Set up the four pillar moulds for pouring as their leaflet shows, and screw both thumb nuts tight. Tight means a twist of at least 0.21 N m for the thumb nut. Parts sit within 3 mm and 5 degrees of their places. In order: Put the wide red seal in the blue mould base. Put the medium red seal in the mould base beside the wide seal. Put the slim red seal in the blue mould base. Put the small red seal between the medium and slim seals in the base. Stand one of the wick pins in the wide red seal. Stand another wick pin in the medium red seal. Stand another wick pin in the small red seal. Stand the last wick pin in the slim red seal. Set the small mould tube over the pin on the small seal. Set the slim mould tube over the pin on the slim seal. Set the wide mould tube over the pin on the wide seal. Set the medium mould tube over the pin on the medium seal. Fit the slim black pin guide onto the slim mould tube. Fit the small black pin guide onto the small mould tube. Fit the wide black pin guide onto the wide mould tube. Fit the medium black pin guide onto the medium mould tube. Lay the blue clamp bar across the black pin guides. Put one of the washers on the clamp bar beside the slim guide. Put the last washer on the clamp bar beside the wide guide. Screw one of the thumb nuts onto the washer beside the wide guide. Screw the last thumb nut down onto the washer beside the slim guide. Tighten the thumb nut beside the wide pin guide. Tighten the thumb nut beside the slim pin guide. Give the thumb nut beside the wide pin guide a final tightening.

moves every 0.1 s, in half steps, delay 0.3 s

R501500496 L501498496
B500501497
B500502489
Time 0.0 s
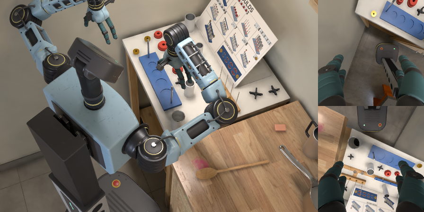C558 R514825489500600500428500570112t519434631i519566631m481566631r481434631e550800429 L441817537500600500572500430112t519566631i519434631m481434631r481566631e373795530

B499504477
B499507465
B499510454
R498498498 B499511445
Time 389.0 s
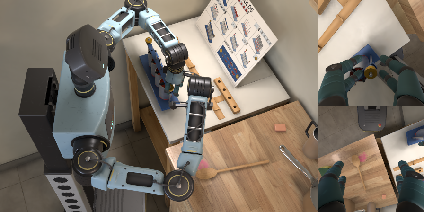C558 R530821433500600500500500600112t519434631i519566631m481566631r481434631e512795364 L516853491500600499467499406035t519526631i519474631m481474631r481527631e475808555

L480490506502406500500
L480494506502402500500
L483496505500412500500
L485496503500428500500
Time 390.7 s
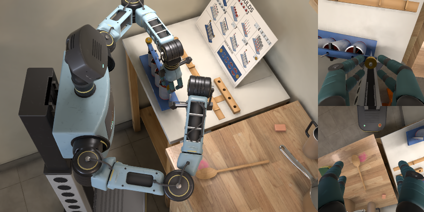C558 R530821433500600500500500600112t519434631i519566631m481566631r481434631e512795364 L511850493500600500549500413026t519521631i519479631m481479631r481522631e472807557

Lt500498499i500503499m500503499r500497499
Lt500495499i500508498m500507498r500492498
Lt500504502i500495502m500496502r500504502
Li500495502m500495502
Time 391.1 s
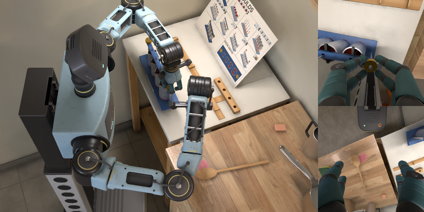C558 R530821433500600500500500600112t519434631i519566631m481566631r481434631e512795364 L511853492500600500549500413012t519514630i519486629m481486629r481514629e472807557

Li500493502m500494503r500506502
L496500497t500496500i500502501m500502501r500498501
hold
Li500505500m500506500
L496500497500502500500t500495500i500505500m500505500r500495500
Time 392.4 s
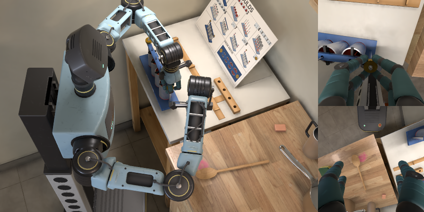C558 R530821433500600500500500600112t519434631i519566631m481566631r481434631e512795364 L511854492500600500543500410006t519509632i519486632m481491632r481510631e471808557

Li500534477r500467477
Lt498482489m500528479
hold
Lt498484490r500469478
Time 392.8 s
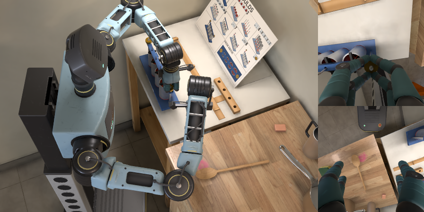C558 R530821433500600500500500600112t519434631i519566631m481566631r481434631e512795364 L511854493500600500518500402000t520503628i519491631m481498629r481504629e471806557

hold
L499498496500502498500
L499498496500512498500
L499498496500524500500
L499498496500532500500
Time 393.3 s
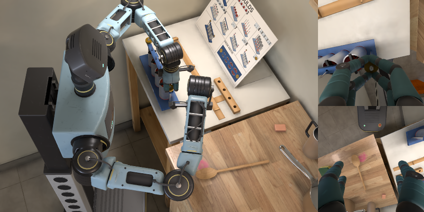C558 R530821433500600500500500600112t519434631i519566631m481566631r481434631e512795364 L511854493500600500513500401000t521502628i519491631m481499629r481505630e471806557

L499498496500534500500r500468477
L499498496500526500500
Lt498488493i500534477r500467476
L499498496500508500500m500526481
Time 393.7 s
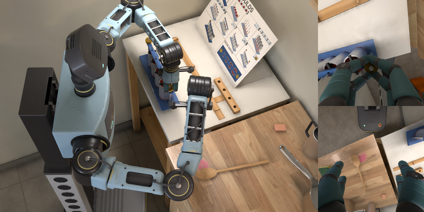C558 R530821433500600500500500600112t519434631i519566631m481566631r481434631e512795364 L511854493500600500504500400000t521498626i519492631m481499628r481506631e471806557

Li500535476r500465475
L499500496
hold
L499500496500502498500
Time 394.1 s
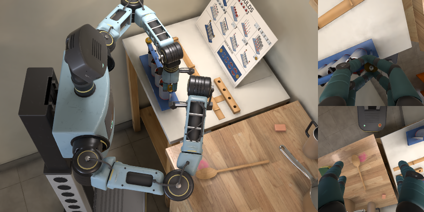C558 R530821433500600500500500600112t519434631i519566631m481566631r481434631e512795364 L511854493500600500493500400000t521498626i519490632m481500628r481508632e471806557

L499500496500510498500
L499500496500520500500
L499500496500528500500
L499500496500530500500r500464474
L499500494500524500500
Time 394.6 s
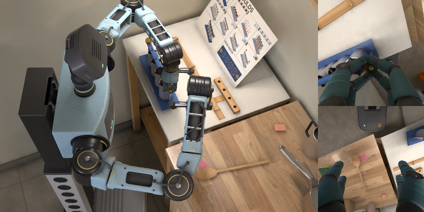C558 R530821433500600500500500600112t519434631i519566631m481566631r481434631e512795364 L511854493500600500492500400000t521497626i519490632m481500628r481509632e471806557

Li500536475
Lr500462473
hold
hold
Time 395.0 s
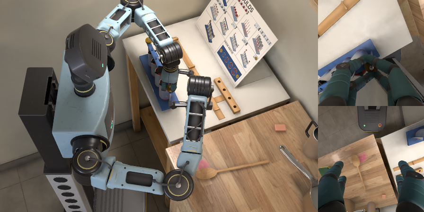C558 R530821433500600500500500600112t519434631i519566631m481566631r481434631e512795364 L511854493500600500478500402000t521496625i519490632m481503627r481510632e471806557

L499500494500512500500
L499500494500522500500
L499500494500530500500t497490493
L499500494500532500500
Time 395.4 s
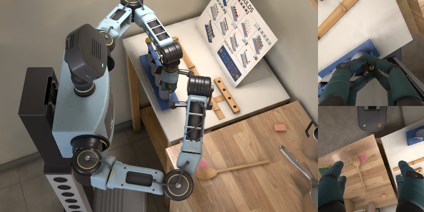C558 R530821433500600500500500600112t519434631i519566631m481566631r481434631e512795364 L511854493500600500476500403000t521495625i519490632m481503627r481510633e471806557

L499500494500524500500
hold
hold
hold
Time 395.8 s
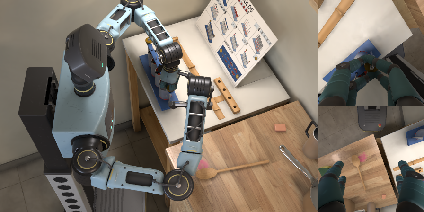C558 R530821433500600500500500600112t519434631i519566631m481566631r481434631e512795364 L511854493500600500463500407000t521495625i519489632m481504626r481510633e471806557

hold
L500498492500474500500
L500498492500446500500
L500498492500420502500
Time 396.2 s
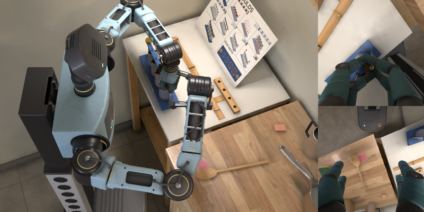C558 R530821433500600500500500600112t519434631i519566631m481566631r481434631e512795364 L511854493501600500460500408000t521495625i519488632m481504626r481511633e471806558

L499500494500414502500
L499500494500432500500
hold
Lt498488493
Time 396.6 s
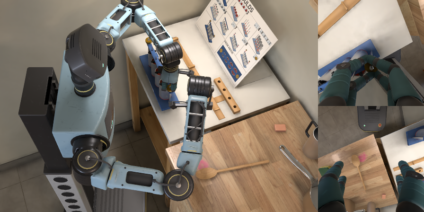C558 R530821433500600500500500600112t519434631i519566631m481566631r481434631e512795364 L511854493500600500486500401000t521497626i519491631m481502627r481510633e471806557

hold
hold
hold
Li500535475m500524483r500464474
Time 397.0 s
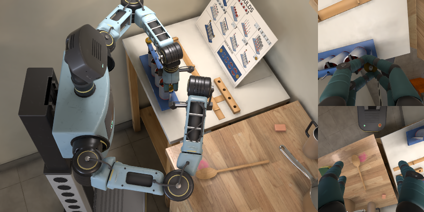C558 R530821433500600500500500600112t519434631i519566631m481566631r481434631e512795364 L511854492500600500508500400000t521497625i519490632m481502627r481509632e471807557

Lt498495497i500527483m500515490r500473482
Lt498509503i500507494m500496500r500492494
Lt498520505i500493499m500482504r500507498
Lt498520506i500491499m500480505r500509499
Lt498522506i500489501m500477506
Lt498514502i500492500m500478505
Lt499504500i500496500
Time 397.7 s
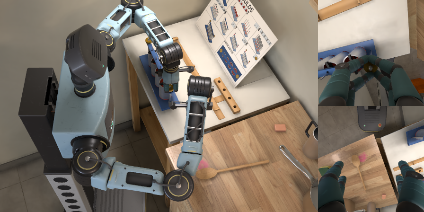C558 R530821433500600500500500600112t519434631i519566631m481566631r481434631e512795364 L511854492500600500509500400001t520506628i519489630m481499626r481512631e471807557

Lt500498500i500499500m500498501
Li500502500m500504500
L496494497
L496474499500498500500
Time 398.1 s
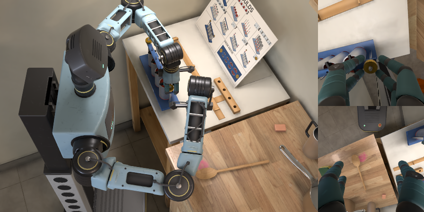C558 R530821433500600500500500600112t519434631i519566631m481566631r481434631e512795364 L511854492500600500509500400027t518522631i519479631m481476632r481518631e471807557

L495448505500496500500
L488420530500490500500
L477408561500486500500
L462430602500480500500
